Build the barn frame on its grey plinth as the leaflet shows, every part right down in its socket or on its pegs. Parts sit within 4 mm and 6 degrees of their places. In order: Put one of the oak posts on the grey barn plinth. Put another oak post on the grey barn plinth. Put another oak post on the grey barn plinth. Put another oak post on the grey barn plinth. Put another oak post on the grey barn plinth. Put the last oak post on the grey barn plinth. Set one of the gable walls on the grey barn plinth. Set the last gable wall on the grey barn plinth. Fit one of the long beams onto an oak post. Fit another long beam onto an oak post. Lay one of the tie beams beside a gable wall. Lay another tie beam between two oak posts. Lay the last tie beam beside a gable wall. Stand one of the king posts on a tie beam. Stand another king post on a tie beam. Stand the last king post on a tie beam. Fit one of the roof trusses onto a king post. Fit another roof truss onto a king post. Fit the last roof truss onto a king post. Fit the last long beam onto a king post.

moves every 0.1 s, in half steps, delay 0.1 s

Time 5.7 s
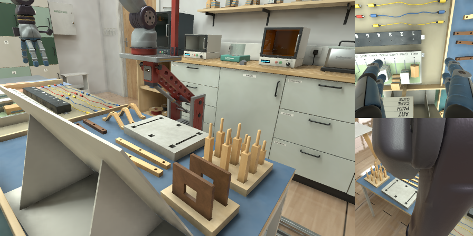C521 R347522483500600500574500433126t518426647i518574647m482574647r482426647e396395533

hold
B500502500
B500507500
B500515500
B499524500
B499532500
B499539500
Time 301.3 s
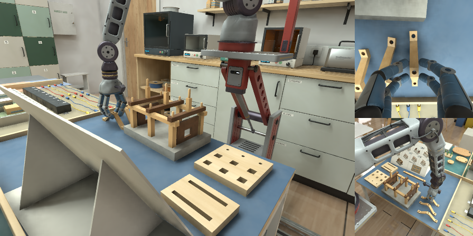C521 R436570457500600500435500424018t518483646i518517647m482518646r482482646e473421469

Rt500505500i500494500r500505500
Rt500499500i500499499m500495500r500505500
Rt500505498i500491497m500493498r500506498
R500502500t500515493i500477489m500479490r500521490
Rt500525487i500465480m500467481r500533480
Rt500527486i500463477m500464478r500536478
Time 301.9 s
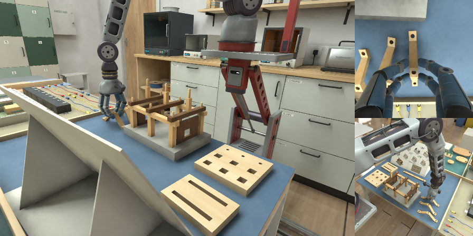C521 R436570457500600500435500424013t518485647i518514647m482515647r482486647e473421469

Rt500526486m500465479
hold
hold
R500498500
R500494500
R500490500
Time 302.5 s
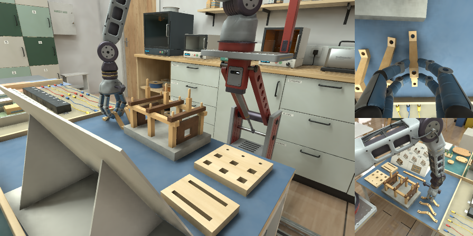C521 R436570457500600500435500424011t518486646i518514646m482514646r482487646e473421469

R502486499
R503484500
R503480500
R501464502
R500446500
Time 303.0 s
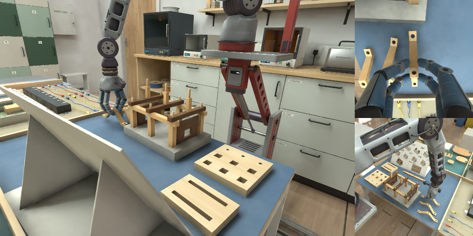C521 R436565457500600500435500424011t518486646i518514646m482514646r482487646e474418469

R501432502500496500500
R503430500500490500500
R507440502500480500500
R508456504499470498500
R510464503499464498500
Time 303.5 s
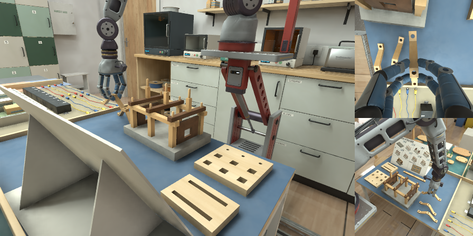C521 R437550457500600500443500418011t518486646i518514646m482514646r482487646e479405471

R508466504500464500500
R511466504502464499500
R511466504502464499500
R511466504500464500500
R509466505500464500500
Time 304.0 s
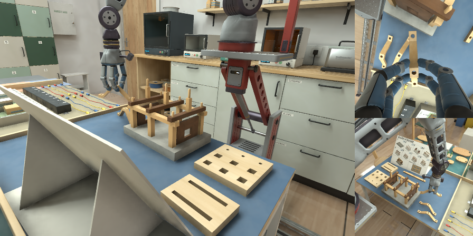C521 R439541458500600500473500404011t518486646i518514646m482514646r482487646e484397473

R509466505500464500500
R512468503500462500500
R521474501500462500500
R527478499500464500500
R532480498500464497500
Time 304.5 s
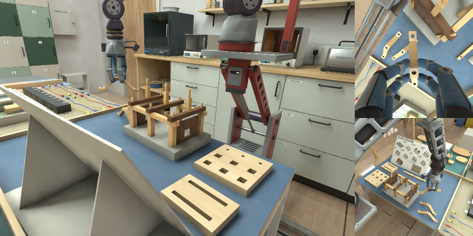C521 R443533459500600500506500400011t518486646i518514646m482514646r482487646e489389475

R532478498500464497500
R532480495500464500500
R535480496500464500500
R533482497500464500500
R534480498499464498500
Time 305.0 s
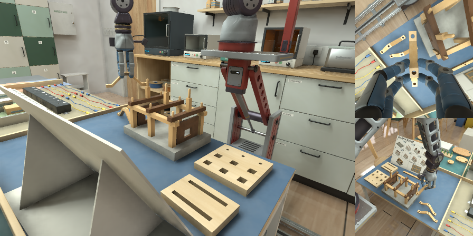C521 R452528458500600500538500407011t518486646i518514646m482514646r482487646e495383474

R534482498499464498500
R534482498500462500500
R535482496500462500500
R538480490500466500500
R546486471500478500500
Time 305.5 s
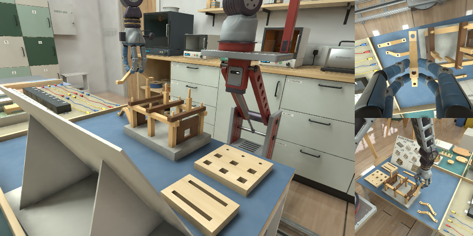C521 R461523458500600500566500425011t518486646i518514646m482514646r482487646e501377474

R560492453502488499500
R569496438
R569496433
R568498431
R566498432
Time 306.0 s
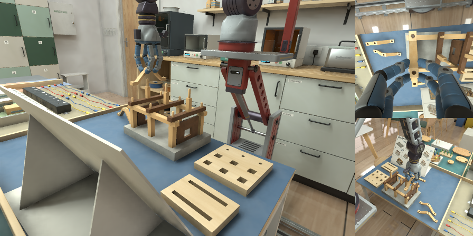C521 R477521444500600501572500430011t518486646i518514646m482514646r482487646e510373466

R569500433
R571500432
R571502432
R571502432
R570502430
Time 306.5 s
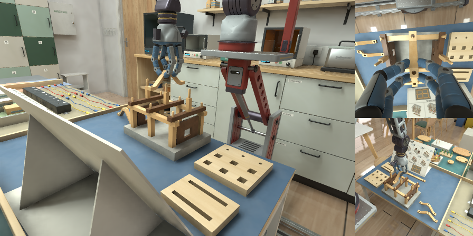C521 R495521427500600501571500430011t518486646i518514646m482514646r482487646e521372455

R568502431
R563510438
R552518446
R531526465
R513530484
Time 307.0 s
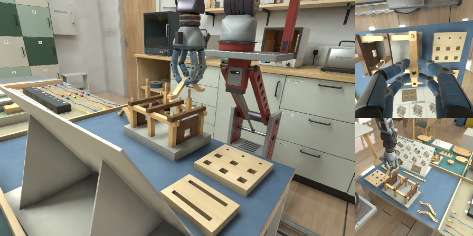C521 R511524411500600501571500430011t518486646i518514646m482514646r482487646e530374443

R503520498
hold
R500500500497500500500
hold
hold
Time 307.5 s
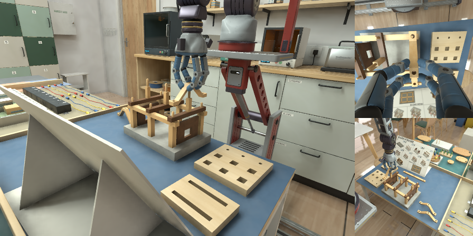C521 R512527410501600500571499430011t518486646i518514646m482514646r482487646e530377440

hold
R498500501
R496500501
R496502501
R500504500
R500504500
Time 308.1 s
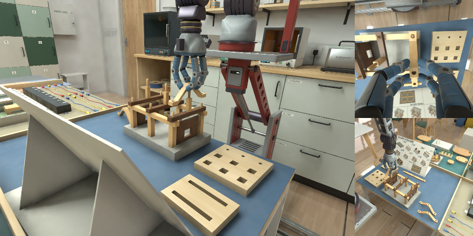C521 R511527410501600499571499430011t518486646i518514646m482514646r482487646e529377440

R500504500
R499504498
R500504500
R500504500
R500504500
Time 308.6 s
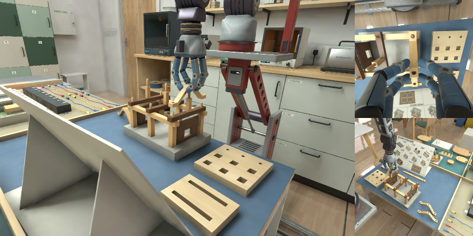C521 R511528410501600500571499430011t518486646i518514646m482514646r482487646e529378439

R500506500
R500506500
R500506500
R500504500
R501504502
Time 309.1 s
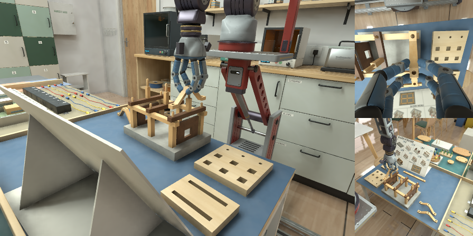C521 R511530410501600500571499430011t518486646i518514646m482514646r482487646e528379438

R501504502t500525487m500465478
R500504500
R500504500
R500504500
R500504500
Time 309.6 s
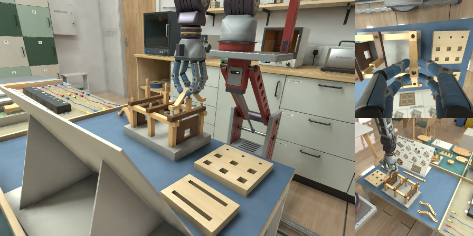C521 R511531410501600499571499430011t518486646i518514646m482514646r482487646e528379438

R497504500
R498504501
R500504500
R503504500
R500504500
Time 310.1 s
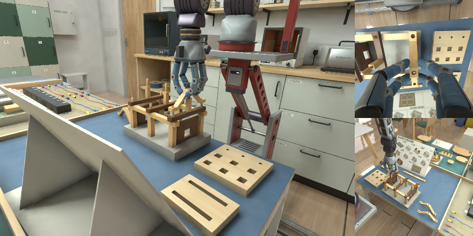C521 R511532410501600499571499430011t518486646i518514646m482514646r482487646e527380437

R500506500
hold
R502504499
R500504500
R500506500
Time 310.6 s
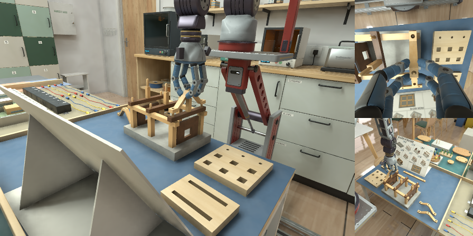C521 R511533410501600500571499430011t518486646i518514646m482514646r482487646e527381436

R498504501
R500504500
R500504500
R500504500
R500504500
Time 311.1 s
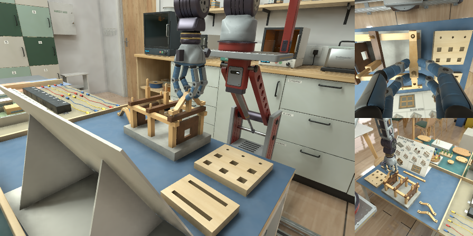C521 R511534410501600500571499430011t518486646i518514646m482514646r482487646e527382436

hold
R500504500
R500504500
R499504498
R500504500
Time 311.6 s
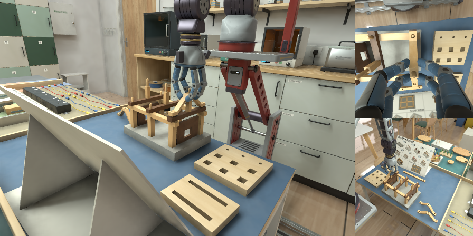C521 R511535410501600500571499430011t518486646i518514646m482514646r482487646e526383435

R500504500
R500506500
hold
R500504500
R500504500
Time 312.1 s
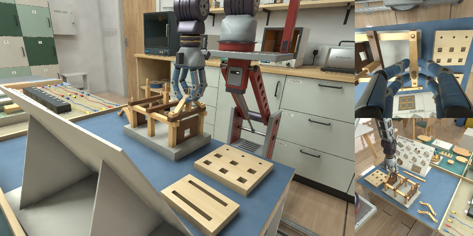C521 R511536410501600500571499430011t518486646i518514646m482514646r482487646e526384434

R500506500
R500500500
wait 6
R500502500
R500504500
hold
R500504500
hold
hold
hold
R500500500
hold
hold
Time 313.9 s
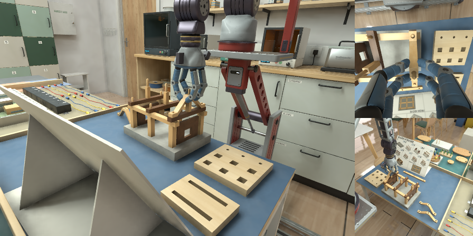C521 R511536410501600500571499430011t518486646i518514646m482514646r482487646e526384434

hold
R500500500
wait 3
Rt500518492i500473487m500474487r500526487
Rt500505498i500492497m500492497r500508497
Rt500499500i500500501m500500501r500500501
Ri500501500m500501500r500499500
Rt500499500
Ri500500499m500500499r500500499
Rt500497499i500502499m500502499r500497499
Rt500494500i500506500m500505500r500494500
Ri500507499m500506500r500494500
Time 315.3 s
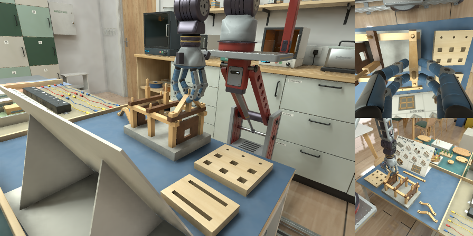C521 R511536410501600500571499430018t518483646i518517646m482517646r482483646e526384434

Rt500497501i500504500m500504501
Rr500499500
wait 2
R500496500
R500478500
R500458500
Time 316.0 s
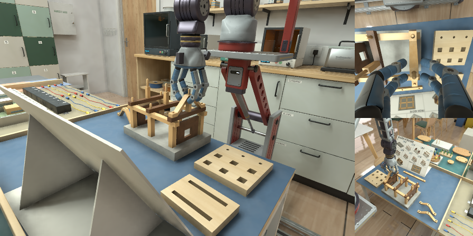C521 R511536410501600499571499430027t518478647i518522646m482522647r482479646e526383434

R497436502
R491428507501504502500
R476446521501518502500
R462474532502530499500
R449492542502536499500
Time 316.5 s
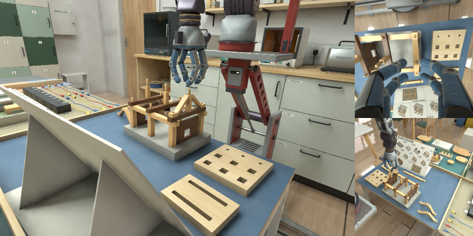C521 R509522412500600500568500426027t518478647i518522646m482522647r482479646e530373444

R446496548500538500500
R446500550500538500500
R447500549500538500500
R449502548501538502500
R449502548501538502500
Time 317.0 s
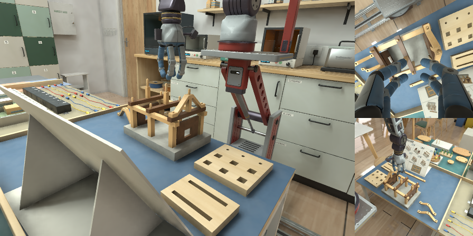C521 R495521424501600500540499408027t518478647i518522646m482522647r482479646e522372452

R449502548501538502500
R449500548500536500500
R449500548500536500500
R450500550501538502500
R450500550501538502500
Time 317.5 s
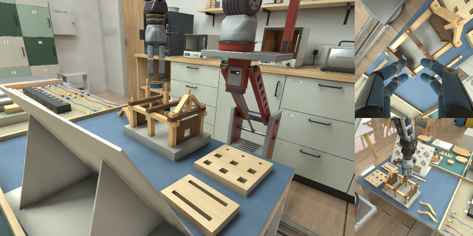C521 R482521436501600499507499400027t518478647i518522646m482522647r482479646e514373460

R447502549500538500500
R446500550500538500500
R447500549501538502500
R449506548501536502500
R448518544500536500500
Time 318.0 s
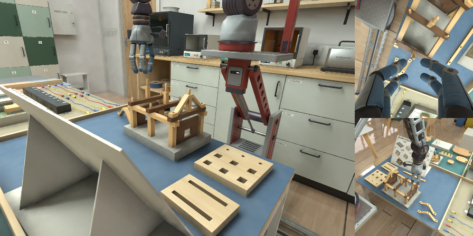C521 R468521449500600500473500404027t518478647i518522646m482522647r482479646e507374469

R449532542502538499500
R451546544503538500500
R453552544501538502500
R453554544498538501500
R453554544498536501500
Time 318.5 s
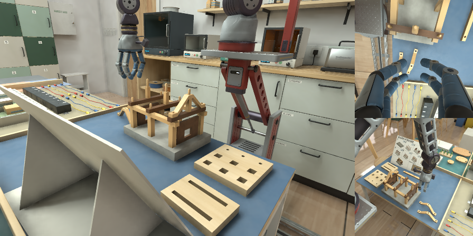C521 R456530461501600500443501418027t518478647i518522646m482522647r482479646e495383475

R456556545501536502500
R465564540501530502500
R472574529500522500500
R485586517500512500500
R497590505
